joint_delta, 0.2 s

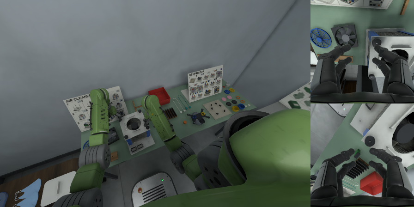R joints -11 -15 49 80 119 145 85, 461 -138 188, 4 -3 -100, 69 72 1, 35, tips 18 -26 147, 18 25 146, -18 25 146, -18 -25 146. L joints -9 15 39 53 126 141 -132, 569 116 201, -5 0 -100, 6 -100 0, 56, tips 18 36 147, 18 -35 146, -18 -36 147, -18 36 147. Torso joints 846. Base. Head -21 52. Camera 105 -27 886, 58 -22 -79, -35 -94 0

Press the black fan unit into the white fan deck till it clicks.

R584488502497520494432499i500500500m500500500r500500500 L558446536537491510479532t500517500i500482500m500482500r500518500 E500500
